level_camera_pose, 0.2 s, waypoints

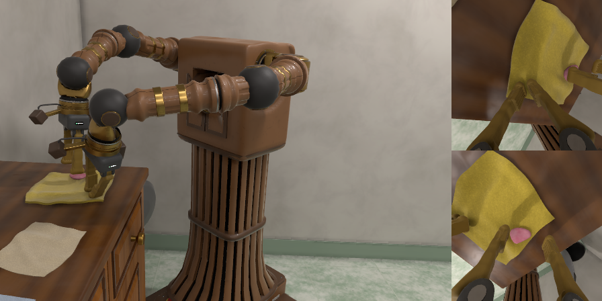R -345 325 825, -8 99 -7, -60 1 80, 62. L -264 345 729, -29 91 29, -65 -40 64, 4. Camera 1220, 2 32 95, 100 -5 0
R414581456492599493440501580062 L434586432471591529435460564004

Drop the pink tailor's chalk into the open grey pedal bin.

R415582457493600497459500591062 L434587432471591529435460564007
